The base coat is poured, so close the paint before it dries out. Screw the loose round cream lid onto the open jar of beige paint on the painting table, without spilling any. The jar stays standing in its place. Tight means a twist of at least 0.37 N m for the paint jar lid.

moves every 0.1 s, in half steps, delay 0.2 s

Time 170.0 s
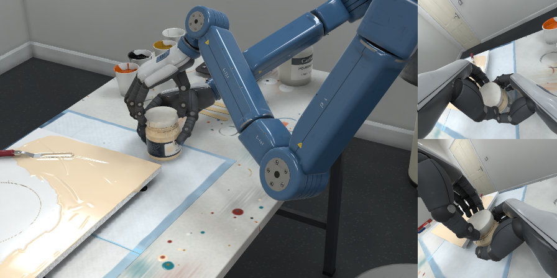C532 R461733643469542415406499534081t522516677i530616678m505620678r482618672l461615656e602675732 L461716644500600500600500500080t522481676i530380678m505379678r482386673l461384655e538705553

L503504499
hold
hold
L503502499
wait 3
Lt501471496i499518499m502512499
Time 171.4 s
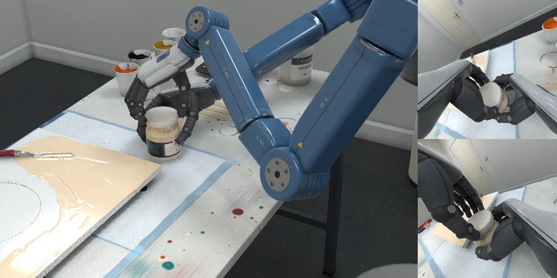C532 R461733643469542415406500534081t522516677i530616678m505620678r482618672l461615656e602676732 L462717644500600500600500500080t521481676i530380678m506379678r482386673l461384655e538705553

hold
L503502499
L503502499
L503504499
hold
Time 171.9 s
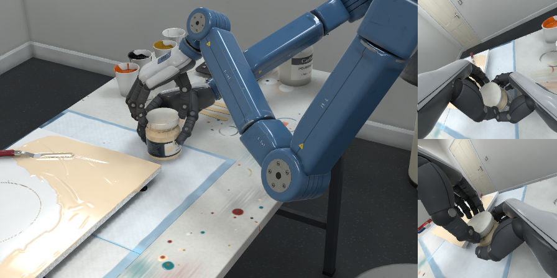C532 R461733643469542415406500534081t522516677i530616678m505620678r482618672l461615656e602675733 L462717644500600500600500500080t521481676i530380678m506379678r482386673l461384655e539705553

hold
hold
L502498501500504500500
L503498499500526500500
L504500497500552500500
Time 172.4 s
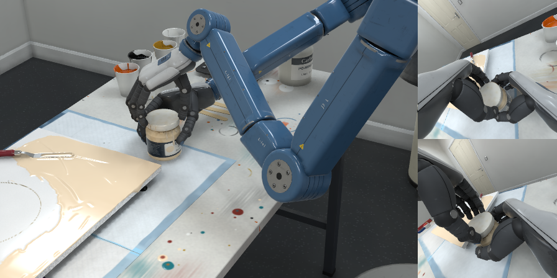C532 R461733643469542415406500534081t522515677i530616678m505620678r482618672l461615656e602675733 L462718644500600500600500499080t521481676i530380678m506379678r482386673l461384655e539705552

L505500496500568500500
L505500496503572499500
L505500496503570499500
L505500496503570499500
Rt501531496i498482498m501492499r500496500 L504500497503570499500t502471495m500513498
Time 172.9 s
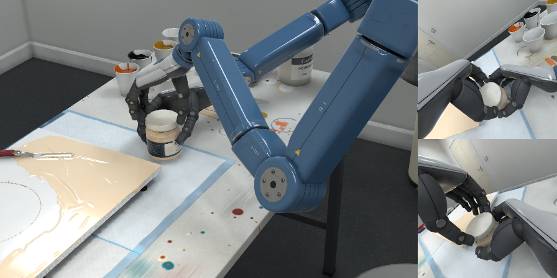C532 R461733643469542415406500534081t522515677i530616678m505620677r482618672l461615656e602676732 L462718644499600499586500448080t521481677i530380678m506379678r482386673l461384655e533701535

L502500496502570496500
L503500495502570496500
L503500495504570497500
L503500495504570497500
L502500496502570496500
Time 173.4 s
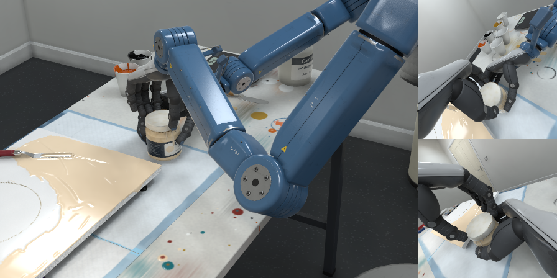C532 R461733643469542415406500534081t522515677i529616678m506620677r482618672l461615656e602675732 L462718643499600499540500409080t522481676i529380678m506379678r482386673l461384655e521690522

L501500498500570496500
L501500498500570496500
L502500496501570498500
L502500496501570498500
L503500499499570497500
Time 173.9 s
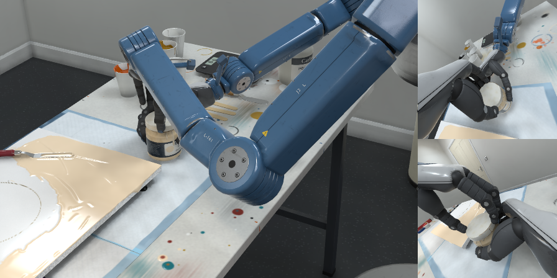C532 R461733643469542415406500534081t522515677i529616678m506620677r482618672l461615656e602676732 L462718642499600500480500402080t522480676i529380678m505379678r482386673l461384655e510680523

L502500501497568496500
L502500501498568499500
L500500500498570499500
L500498500498570499500
L502500501496570498500
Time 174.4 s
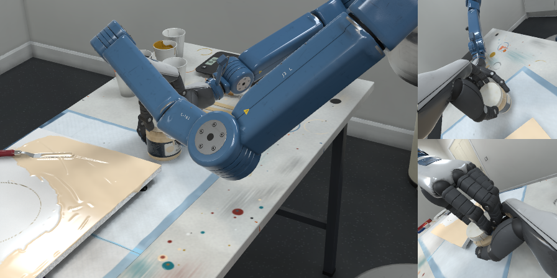C532 R461733643469542415406499534081t522515677i529616678m506620677r482618672l461615656e602676732 L461719642499600501428500431080t522481676i529380678m505379678r482386673l461384655e500673536

L502500501496570500500
L502498501497568501500
L502498501497550501500
hold
L504498500496506500500
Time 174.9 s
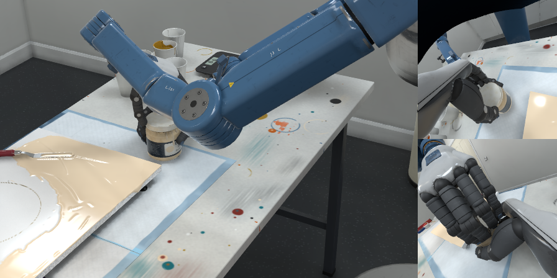C532 R461733643469542415406499534081t522515677i529616678m506620677r482618672l461615656e602676732 L460719642500600502402500480080t522481676i529380678m505380678r482386673l461384655e493665552

hold
hold
L503498499500500500500
hold
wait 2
Lt501478497i500513499m501509499
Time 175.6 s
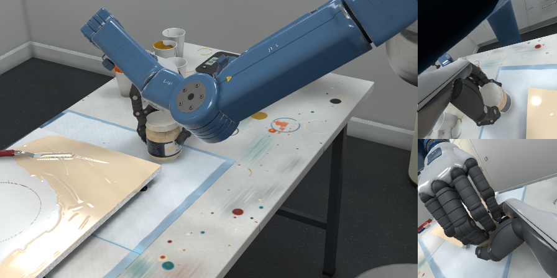C532 R461733643469542415406500534081t522515677i529616678m506620677r482618672l461615656e602676732 L460719642500600500401500483080t522482676i529381678m506380678r482386673l461384655e493664553

Lt500492500i500504500m500503500
Lt500501500i500499500m500499500
Lr500499500l500499500
Li500499500m500499500r500498500l500498500
Lt501500500i500499500m500499500
Lt500502500i500497500m500497500r500496500l500496500
Lt500508500i500493500m500493500r500491500l500491500
Lt500512500i500493500m500493500r500489500l501493500
Lt500508500i500496500m500496500
Lt500503500m501500500r500495500l500497499
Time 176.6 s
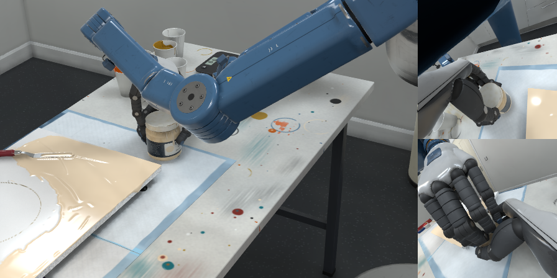C532 R461733643469542415406500534081t522515677i529616678m506620677r482618672l461615656e602675733 L461719642500600500401500483093t522488677i529374678m505374678r482379673l461375655e493665553

Lt500499500i500502500m500502500r500496500
L504496502500498500500
L504490500500484500500m500502500r499496500e494492490
Rt500531495r501496500 L506484501500468500500r499496500l499498499e493490467
L505486498499440502500e503504440
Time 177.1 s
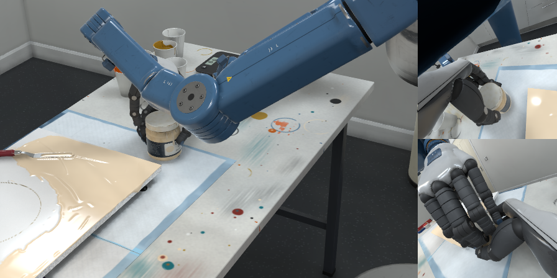C532 R461733643469542415406499534081t522515677i529616678m506620677r482618672l461615656e602676733 L460718642500600500402500482099t522494677i529373678m505373678r483374673l461372655e493664552

L505492498500416500500e521526420
L506498497503402499500r500501500
L507498499504400500500r500502500l499496499
L507498499504402502500
L506498501504404502500
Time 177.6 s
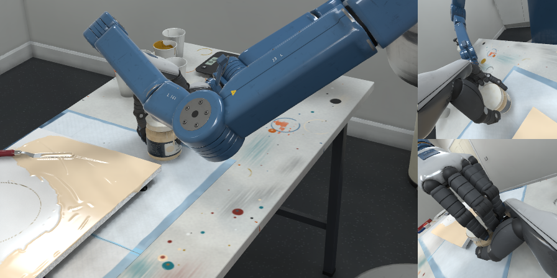C532 R461733643469542415406500534081t522515676i529616678m506620677r482618672l461615656e602676733 L461717642500600498431499428098t522493677i529374678m506374678r482371673l462375655e498669532

R503498499500500500500 L507498504504408502500e550536438
L507498504504410502500e572568473
L504498505503410504500e588592505
L505502503501410503500e584586521
L504500505500408504500e569568529
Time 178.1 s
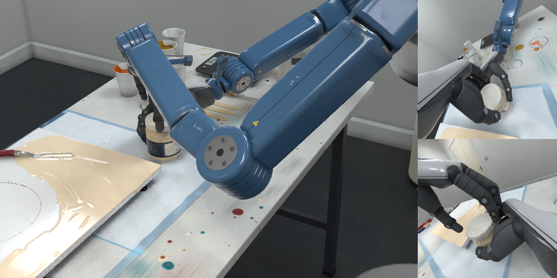C532 R461733643469542415406500534081t522515676i529616678m506620677r482618672l461615656e602675733 L462716643501600499506499400098t522493677i529374678m506374678r482373673l461371654e513683520

L504498505498406504500e560558544
L504502505498416504500t500497500i500503500m500503500r500503500l500502501e552552554
L503510504498436504500t500495500i500502500m500501499e540540552
L503516504498462504500t500487500i500505500m500503499r500506500l500505501
Lt500498500i500502500m500502500r500502500l500502500
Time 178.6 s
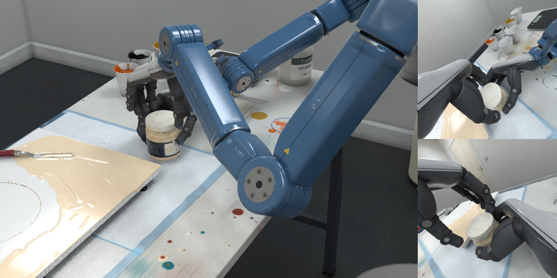C532 R461733643469542415406500534081t522515676i529616678m506620677r482618672l461615656e602675732 L462717643501600501574500432096t522492677i529375678m506375678r482374673l461372655e529697529

Lt500498500i500504500m500506500r500504500l500504500
Lt500498500i500499500m500500501r500506500l500506500
Lt500492500m500499500r500509500l500509500
Lt500489500r500511500l500510500
Lt500493500i500506500m500504500r501500500l500498500
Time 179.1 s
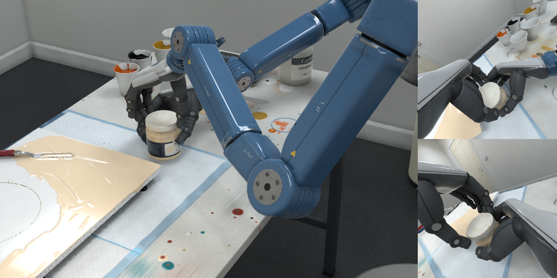C532 R461733643469542415406500534081t522515676i529616678m506620677r482618672l461615656e602676732 L462719644500600501581500441086t522485677i529377678m506377678r482382673l461380655e530699530

Lt501483498i500513500m500508499
Lt501474496i500519499m500511499r500495500
Lt501473496i500517499
Lt501471496i499519499m500512499r500501500l500502500
Lr500502500l500503500
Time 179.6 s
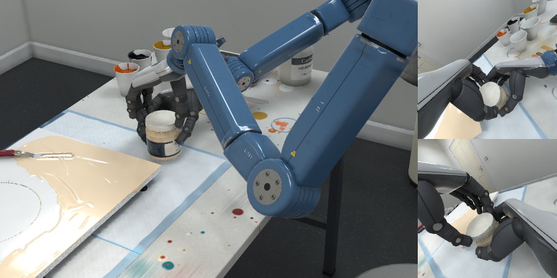C532 R461733643469542415406500534081t522515676i529616678m506620677r482618672l461615656e602675733 L462719644500600500581500441080t522480677i530379678m505378678r482385673l461383655e530698530

Lt501471495
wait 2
L501500498500532500500
L502500496498566499500
L501500494500584500500
L500500496501584498500
L503500495501584498500
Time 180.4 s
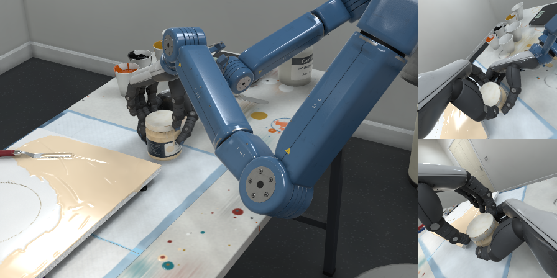C532 R461733643469542415406500534081t522515676i529616678m506620677r482618672l461615656e602675732 L462719643499600499555499416080t522480677i529379678m505379678r482385673l461383655e523692523

L502500496502586496500
L502500496502586496500e450460520
R503496499 L502500496500582496500
L503500499500566496500
L503498499499550497500
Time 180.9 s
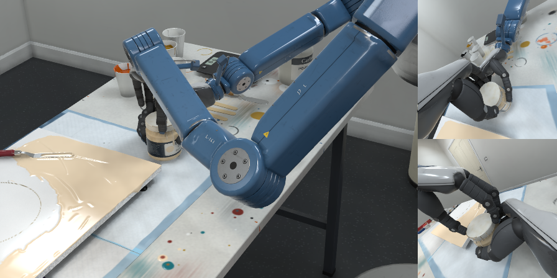C532 R461733643468542415406500535081t522515676i529616678m506620677r482618672l461615656e602676732 L462719642499600500485500401080t522480677i529379678m505379678r482385673l461383655e510680522

L503498499499540497500
Ri500483498r500496500 L503498499498536499500
L503498499498536499500
L503498499498536499500
L502498501498536499500
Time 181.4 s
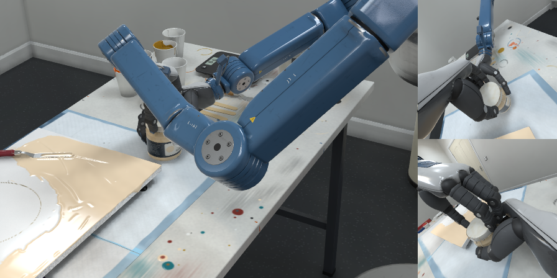C532 R461733643469542415406500535081t521515676i530616678m506620677r482618672l461615656e602676732 L461719642499600500450500414080t522480677i529379678m505378678r482386673l461383655e504676529

L502496501498538499500
L503498499498538499500
L503498499498536499500
L503496499498528499500t498471495m502511499
L503498499498522499500
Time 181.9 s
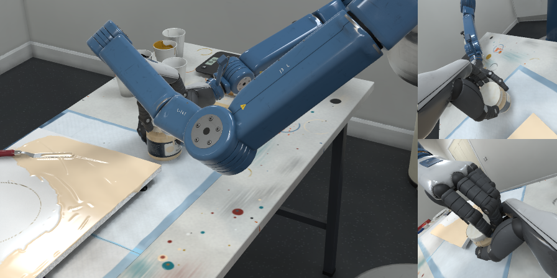C532 R461733643468542415406500535081t522515676i530615678m506619677r482618672l461615656e603677732 L461719642500600501426500433080t524480677i528379678m504379678r482386673l461383655e499672537

L503498499498516499500t496471495
R503496499500500500500 L503496499500500500500
hold
hold
hold
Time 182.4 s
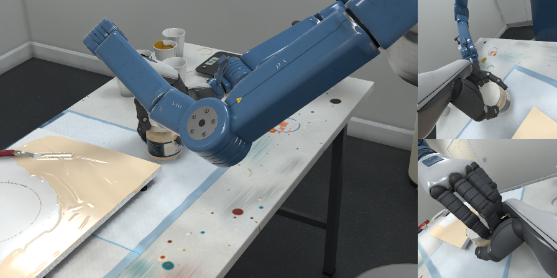C532 R461733643466543416407499537081t522515676i530615678m506619677r482617673l461615656e605680730 L461719642500600500422500437080t522480677i529379678m505379678r482386673l461383655e498671539

hold
Rt500529497i500485499m500494500 Lt498474496i501517499m501511498
R503496499t500513499i500493500m500497500r500499500 Lt499488499i500507500m501505500
Rt500499500i500501500m501500500r500501500 Lt500501500i499500500m500500501
Rm500501500l500501500 Li500499500m500499500r500499500l500499500
Ri500501500r500501500 Li500499500m500499500
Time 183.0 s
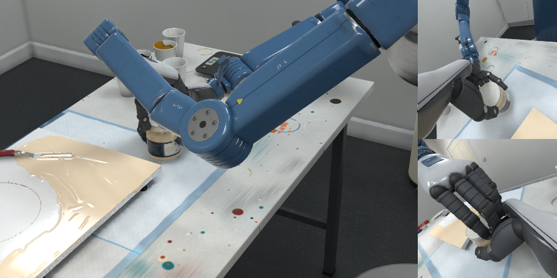C532 R461733643467543416407499537083t523513677i530616678m506619677r482617673l461615656e605679731 L461719642500600501422501438082t522481677i529378678m505378679r482386673l461383655e498671539

Rt500501500i500501500m500501500r500501500l500502500 L502498501t499500500i500499500r500498500l500498500
Rt500499500i500502500m500502500r500502500l500503500 Lt500501500i500498500m500498500r500497500l500497500
Rt500495500i500507500m500506500r500506500l500506500 Lt500506500i500495500m500494500r500493500l500493500
Rt499491500i500509500m500509500r500509500l500512499 Lt499513500i501493500m501491499r500490500l500491499
Rt499488500i500511500m500511501r500510500l500513497 Lt499510500i501495500m501491499l500491498
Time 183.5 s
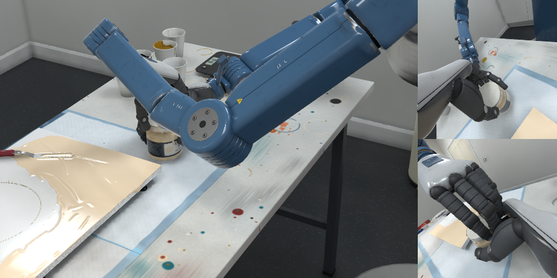C532 R461733643467542416407499536089t522511677i530619678m506622677r482621673l461619656e604678731 L461719642500600501421501438087t522484677i529375678m505376679r482382673l460379656e498671540

Rt499490500m500506501r500507500 Lt500505500i501499500l500494498
Rm500502500l500504499 Li500502500m501494499l500496499
Rm500498500 Lt500499500i500503500l500497499
Rt500501500 Li500503500m501495499
Rt500503500
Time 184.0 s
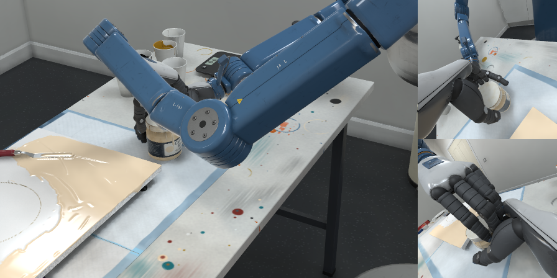C532 R461733643467542416407499536113t521497676i530630678m506631678r482631673l461631653e604678731 L461720642500600500422500438101t522493677i530372678m505370678r482374673l461373655e498671539

Rt500504500 Ll499495498
Rt500501500i500502500m500503500r500503500l500502499 Lt500503500i500498500m501493500r500497500l499492497
R508494514t500497500i500506500m500506500r500506500l500505498 L506480501t500506500i500495500m501488500r500494500l499490496
R519488540t500492500i500509500m500509500r500509500l500507497 L508458502t500509500i500491500m501483500r500491500l499490496
R528476570t500489500i500509500m500509500r500509500l500507497 L508434498t500509500i500491500m501482499r500491500l498487495
R535462586t500493500i500506500l500505498 L508418490m499496500l498490496
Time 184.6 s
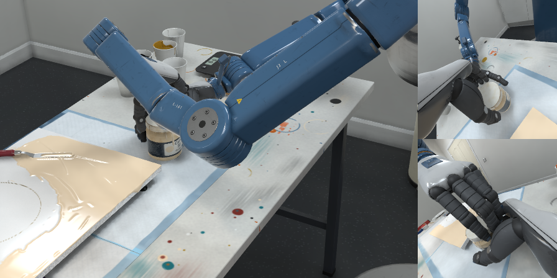C532 R462732647467543416407499536119t521496676i530636678m506636678r482636673l460637651e606677734 L461716642500600500422500438112t521498677i530369678m507360678r482368673l462370654e498670539

R535452590t500499500r500503500 L511414476m499505501l498493497
R534450580 L516416468m499509501
R525454562 L519430460m500507500
R518462546 L520444456m500504500l500499499
R512476527l500502499 L520462459
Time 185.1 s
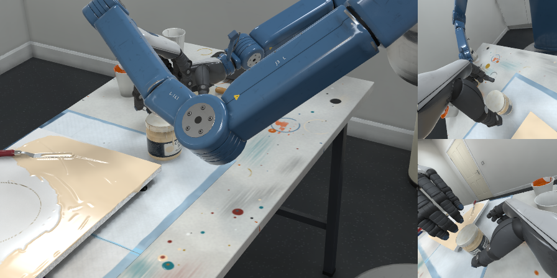C532 R469722667467543416407499537130t521491676i530642678m506642678r482642673l460640649e613662750 L464697636499600501421500438121t521504677i530363678m506360678r482363673l461364651e495665533

L519472462m500501500
L515484476
L509492489
hold
hold
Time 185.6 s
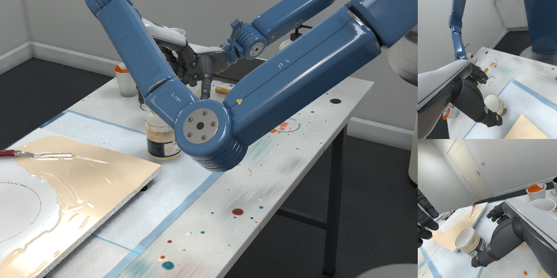C532 R470719670467543416407500536130t521491676i530642678m506642678r482642673l460642649e613656754 L467691629500600501421500438120t521504677i530363678m506363678r482363673l462367652e496664526

hold
hold
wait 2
R502498496
L503498499
hold
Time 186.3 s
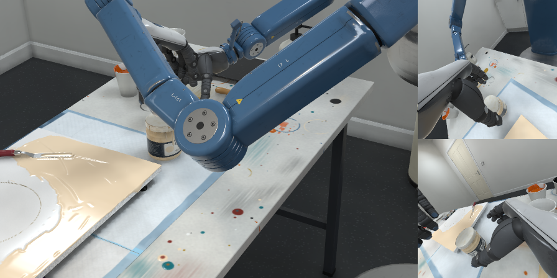C532 R470719670468543416407500536130t521491676i530642678m506642678r482642673l460642649e613656754 L467691629500600500421500438120t521504677i530363678m506363678r482363673l462367652e496664526

hold
hold
hold
hold
hold
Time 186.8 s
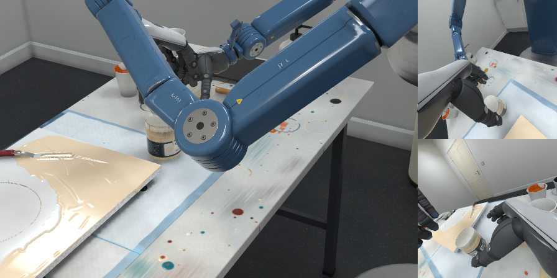C532 R470719670468543416407500536130t521491676i530642678m506642678r482642673l460642649e613656754 L467691629500600500421500438120t521504677i530363678m506363678r482363673l462367652e496664526

hold
hold
hold
hold
hold
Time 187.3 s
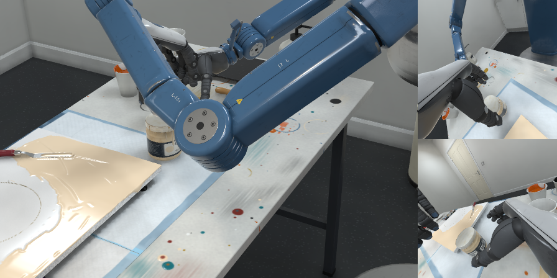C532 R470719670468543416407500536130t521491676i530642678m506642678r482642673l460642649e613656754 L467691629500600500421500438120t521504677i530363678m506363678r482363673l462367652e496664526

done
